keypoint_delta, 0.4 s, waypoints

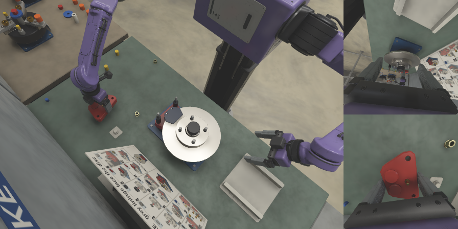R -277 830 446, 0 100 0, 87 0 -50, 84. L 319 690 218, -55 77 33, -51 0 -86, 94. Base. Camera 888, 4 90 44, 100 -5 0

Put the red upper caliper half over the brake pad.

R529449507495501449503500548 L501500501500499499500500499 B500500500
